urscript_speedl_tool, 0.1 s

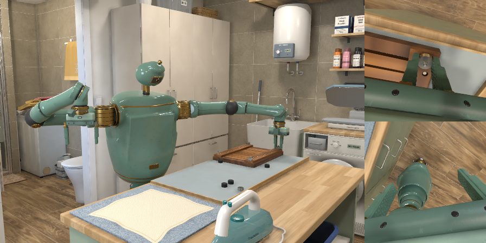R -430 285 1387, 0 100 0, -100 0 -10, 110. L 576 435 1942, 0 100 0, 77 0 -64, 22. Base. Camera 497, 0 14 99, 100 0 0

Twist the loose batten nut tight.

speedl(in_tool([0.000, 0.000, 0.000, 0.00, 0.00, 0.00]), a=5) # right
rq_move(0) # right
speedl(in_tool([-0.004, -0.006, 0.001, 0.01, 0.01, 0.66]), a=5) # left
rq_move(255) # left
set_base([0.000, 0.000, 0.00])
